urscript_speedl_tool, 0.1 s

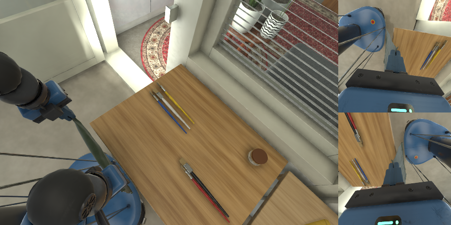R -87 485 20, 12 99 11, -75 17 -64, 2. L -253 485 214, 13 99 10, 75 -16 64, 2. Base. Camera 679, 9 90 43, 100 -9 0

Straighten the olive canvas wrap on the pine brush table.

speedl(in_tool([0.004, -0.007, 0.082, -0.08, 0.04, -0.01]), a=5) # right
rq_move(244) # right
speedl(in_tool([0.011, 0.014, 0.077, 0.17, -0.04, 0.08]), a=5) # left
rq_move(248) # left
set_base([0.000, 0.000, 0.00])
